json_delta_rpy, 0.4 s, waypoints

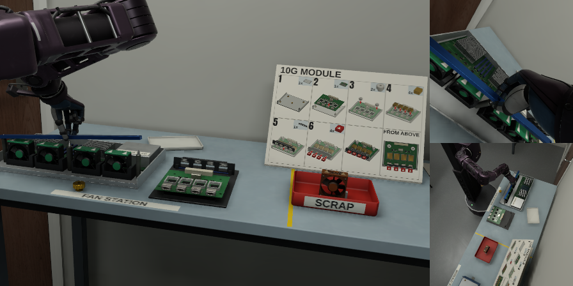R 500 -101 98, -1 -13 -99, 100 -5 0, 10, tips 13 28 105, 20 51 105, 5 51 105, -8 35 47, -18 35 43. Base. Camera -508 -593 447, 94 12 -31, 14 -99 5

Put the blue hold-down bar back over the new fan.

{"arm": {"position": {"x": 0.2, "y": -0.4, "z": -4.8}, "rotation": {"roll": 1.4, "pitch": -0.2, "yaw": 0.0}, "grip": 0.00, "thumb": {"thumb_x": 0.9, "thumb_y": 14.8, "thumb_z": -4.9}, "index": {"index_x": -1.3, "index_y": -7.9, "index_z": -2.7}, "middle": {"middle_x": -0.8, "middle_y": -5.8, "middle_z": -2.0}, "ring": {"ring_x": -0.3, "ring_y": -0.7, "ring_z": 0.6}, "little": {"little_x": 0.3, "little_y": 0.1, "little_z": 0.1}}}
